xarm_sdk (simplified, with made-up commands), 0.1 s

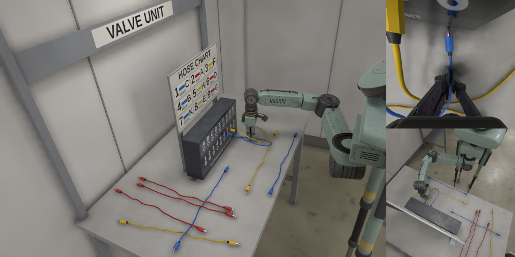R 691 -231 17, 0 0 -100, 14 -99 0, 3. Base. Camera 267 990 934, 46 -70 -54, -87 -48 -11
arm.set_servo_cartesian([691.0, -231.3, 16.7, -180.0, 0.1, 8.0])
arm.set_gripper_position(24)
base.move(0.0, 0.0, 0.0)

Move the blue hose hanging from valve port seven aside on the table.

arm.set_servo_cartesian([691.1, -231.4, 16.9, -180.0, 0.1, 8.0])
arm.set_gripper_position(2)
